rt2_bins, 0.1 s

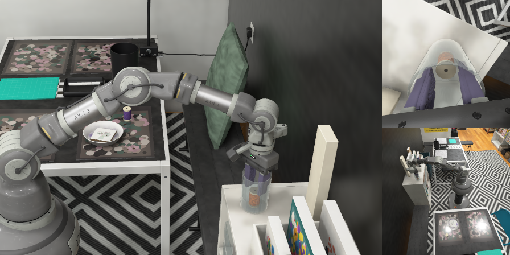R 664 -57 249, -1 0 -100, -57 82 1, 37. Camera 347 -1318 1257, 9 84 -54, 100 -9 3

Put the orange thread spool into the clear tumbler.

0 128 128 128 128 128 128 187
